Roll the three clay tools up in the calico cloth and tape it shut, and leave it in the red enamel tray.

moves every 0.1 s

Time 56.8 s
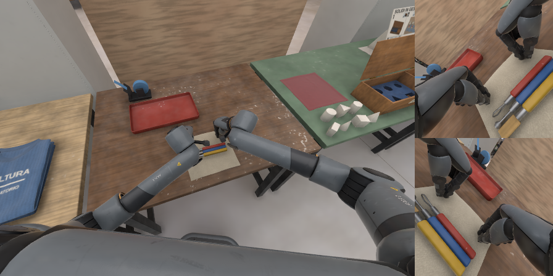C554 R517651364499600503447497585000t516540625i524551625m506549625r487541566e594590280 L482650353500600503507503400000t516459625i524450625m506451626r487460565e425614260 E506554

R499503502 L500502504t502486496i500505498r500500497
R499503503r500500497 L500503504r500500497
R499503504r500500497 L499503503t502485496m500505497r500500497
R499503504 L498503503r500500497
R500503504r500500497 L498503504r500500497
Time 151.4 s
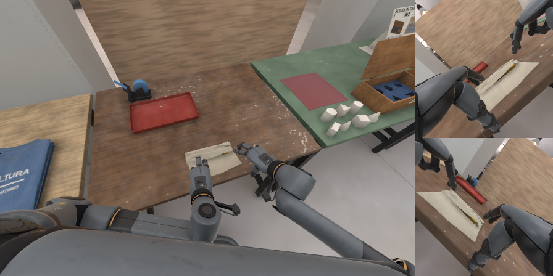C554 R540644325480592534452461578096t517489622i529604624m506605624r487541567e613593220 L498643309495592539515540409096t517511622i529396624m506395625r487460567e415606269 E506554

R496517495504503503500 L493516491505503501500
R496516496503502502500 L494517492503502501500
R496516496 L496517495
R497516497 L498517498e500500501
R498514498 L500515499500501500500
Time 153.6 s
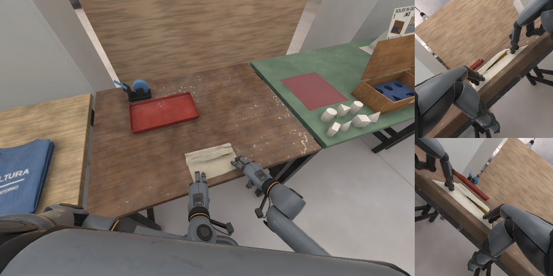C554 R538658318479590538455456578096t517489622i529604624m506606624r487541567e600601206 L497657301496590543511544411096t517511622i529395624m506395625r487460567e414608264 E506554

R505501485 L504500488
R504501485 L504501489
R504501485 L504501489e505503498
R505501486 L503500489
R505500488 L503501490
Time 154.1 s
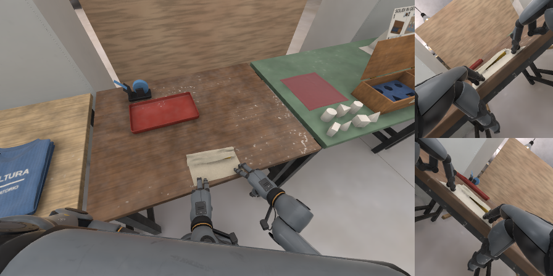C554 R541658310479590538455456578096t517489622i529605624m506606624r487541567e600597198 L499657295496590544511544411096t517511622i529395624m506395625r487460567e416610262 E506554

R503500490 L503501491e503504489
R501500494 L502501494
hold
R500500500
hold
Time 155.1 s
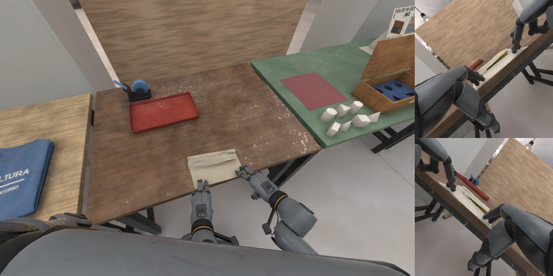C554 R541656308479590538455456578096t517489622i529604624m506605624r487541567e600595197 L500656294496590543511544411096t517511622i529395624m506396624r487460567e416610260 E506554

R496499511 L496498512
R496501510 L496502513
R498504506 L497505509
R499506503 L499506504
R500505501 L499504501
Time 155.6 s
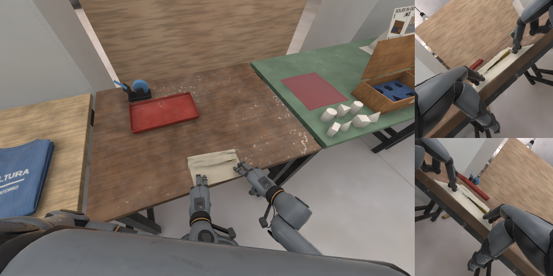C554 R540658313479590538455456578096t517489622i529604624m506606624r487541567e600598201 L498657299495590543511543411096t517511622i529395624m506395624r487460567e415609261 E506554

R501504499 L500503499
R501503498 L500502498
R501502497 L501502496
R502502495m500497501 L502501494m500502501
R503501492 L502501491m500503501
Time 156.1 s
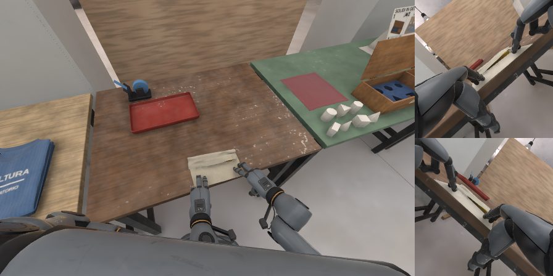C554 R540658312479590539455456578096t517489622i529606624m506607624r487541567e599598199 L499658297496590544511544411096t517511622i529394624m506393624r487460567e415609260 E506554

R503501491i500498501 L503501490i500502501
R502502492m500496501 L503500490m500504501e504502499
R501502493i500498501 L503500491i500502501
R501502494 L502501493m500504501
L501501495m500504500
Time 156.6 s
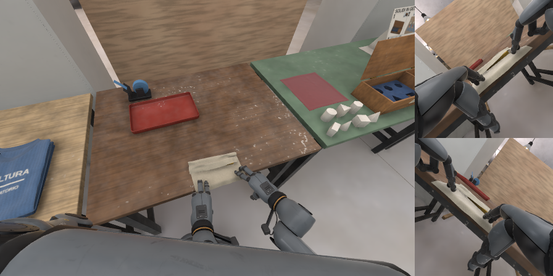C554 R541658308478590539455456578096t517489622i529605624m506606625r487541567e599596196 L500657293496590544511544411096t517511622i529396624m506394625r487460567e417611259 E506554

Ri500498501m500496501
hold
hold
Rm500496500
R501501499501500501500 L500500500502500500500
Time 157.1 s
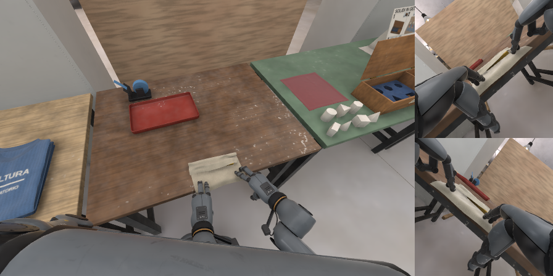C554 R541658308478589539456455578096t517489622i529604624m506605625r487541567e599596196 L500657292496590544511545411096t517511622i529396624m506396624r487460567e417611259 E506554

R500499499505500503500 L501498501507500501500m500502501e503503490
R498497499509500505500 L501497502511500502500e504505484
R495495499512500507500i500501500m500501500 L501496502513500502500i500498499m500498500e505505485
R494496500513500507500m500502500 L502497503514500501500e506505487
R493498501513500507500m500503500 L502498505515500501500e507505488
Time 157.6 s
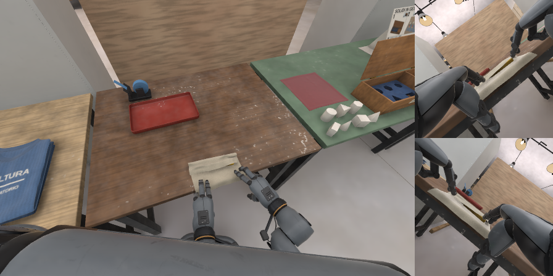C554 R539655308469577556461436567096t517489622i529603624m506604625r487541567e589599190 L501655295493577563510563423096t517511622i529399625m506396625r487460567e419613252 E506554

R493499502512500507500 L502499506514500502500e508504492
R492500501511500507500 L502500506513500501500m500499500e509504495
R494500500508500505500 L502500503509500501500e506503495
L501500501
L500500500501500500500
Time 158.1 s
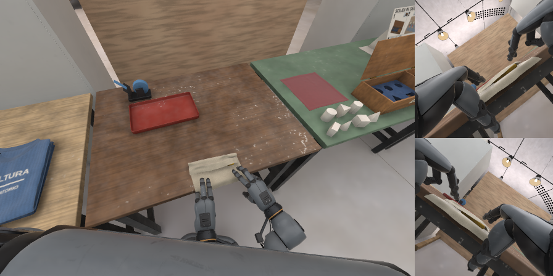C554 R536655309463566566467425557096t517489622i529603625m506605625r487541567e581602189 L501655297491566575509575435096t517511622i528399625m506395625r487460567e423615249 E506554

R500500500
hold
R500500502t500510501i500495500m500495500 L500500502t500495501i500503499m500505499
R499500504t500516501i499490500m500489500 L498500506t500490501i499509499m500510499
R499500507t500515501i499490500m500488500 L498500509t500489501m500512500
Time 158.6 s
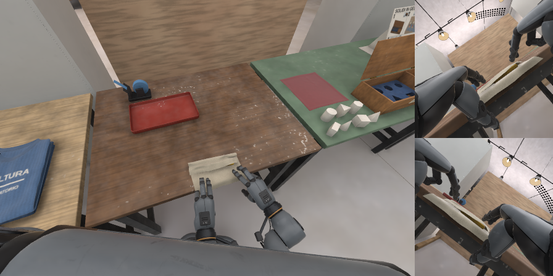C554 R536655310463566566467425557080t517500624i528595626m506598625r487541567e581603189 L501655298492566575509576435084t517504624i528406625m506402624r487460567e422615249 E506554

R498500508t500512500i499493499m500488500 L498500509t500488500i499510499m500513500
R497500509t500512500i499494499m500488500 L498499509t500489500i499511500m500513501
R497500510t500507500i499490500m500488500 L497499510t500489500i499513500m500512500
R498500510t500507500i499490500m500489500 L497500510t500489500i499506500m500510500
R498500509i499491500m500495500 L497500509t500496500i500505500m500505500
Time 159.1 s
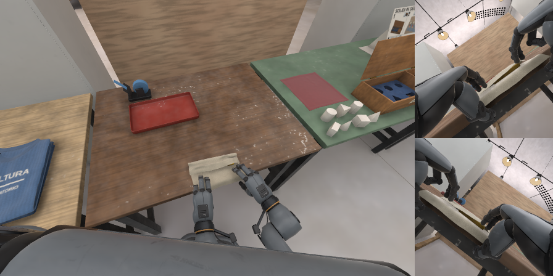C554 R534655315463566566467425557051t517513624i527582625m506580625r487541567e581605193 L500654303492566575509575435052t517488624i527420624m506420625r487460567e421614252 E506554

R498500506i500496500m500496500 L498500506t500497500m500504500
Ri500499500 Lt500497500
Rt500508499i500496499m500494499r500500498 Lt500495500i500502500m500503500r500500499
Rt500501500i500498500m500499500r500499500 Lt500499500i500500501m500501500r500499500
R501500500i500499500m500501500 Lt500497500i500502500m500501500r500500499
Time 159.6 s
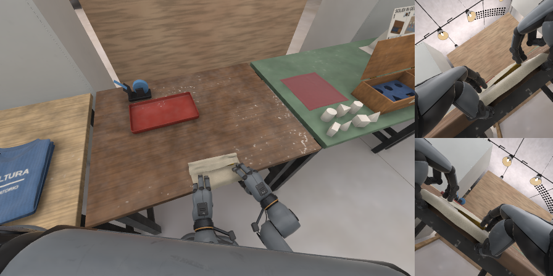C554 R534655316463566566467425557042t517518623i526577625m506576624r487540566e580606195 L499654305492566575509575435045t517484624i526422625m506423625r487460566e421614252 E506554

R501498501r500500501 L500499500t500501500i500499500m500499500r500500501
R500496501t500498500 L500496500
R500493500 L500493500t500501500i500499500
R500491498 L500491499
R500491498 L500490499
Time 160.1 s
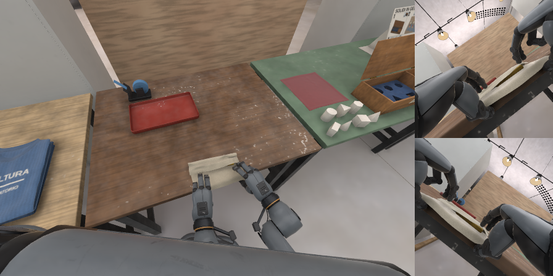C554 R534652316463566565467425557046t517516624i526577625m506578625r487540567e581605194 L499651304492566575509575435046t517485624i526422625m506422625r487460567e420613252 E506554

R500491499 L500490499
R500491500 L500490500
R500491499 L500491500
R500492499 L500492500
R499494500 L499494500
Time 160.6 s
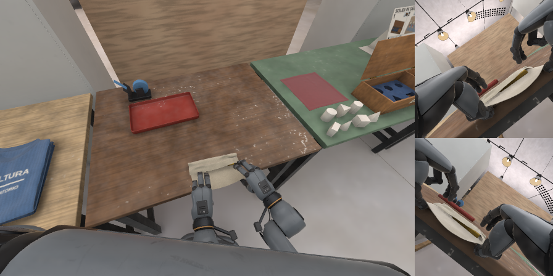C554 R534647316463566566467425557046t517516624i526577625m506578625r487540567e583604192 L499646304492566575509575435046t517485624i526422625m506422625r487460567e418613252 E506554

R499496501 L499496500
hold
hold
hold
R501501499t500505500i499494500m500495500 L500502498t500495500i500505500m500505500
R502502498 L500504497
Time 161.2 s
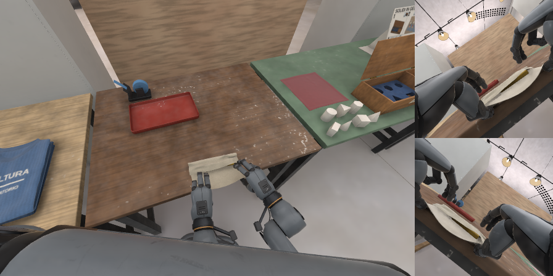C554 R534647316463566566467425557042t517517624i526575625m506576625r487540567e583603192 L499646304492566575509575435042t517483624i526424625m506424625r487460567e418613252 E506554

R502502498t500505500m500495500 L500503498t500495500i500505500m500505500
Rm500499500 L500501499i500501500m500501500r500500499
Rt501508499i500495499m500496499r500500498 Lt501490498i500505499m500504499r500500498
Rt500500499i500498500m500499500r500499500 Lt500499500i500501500m500501500r500500499
Rt500505499i500496499m500496499r500500499 Lt500493499i500504499m500504499r500500499
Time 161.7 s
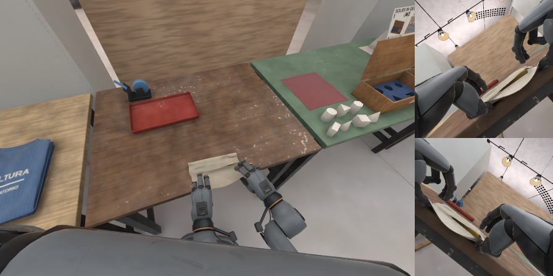C554 R535647315463566566467425557030t517524623i526569625m506571624r487540566e583603192 L499647303492566575509575435030t517476623i526429624m506429624r487460566e418613252 E506554

Rt499498500i500503500m500500501r500500501 Lt499503501i500499501m500499501r500500501
Rt500499501 Li500499500
R500501500t500501501i500497501m500497501 L500501499t500498501i500503501m500504501
R501504498t500503501i500496501m500495500 L501503496t500495500i500505500
R502504497t500505500i500495500m500494499 L501504495m500506500
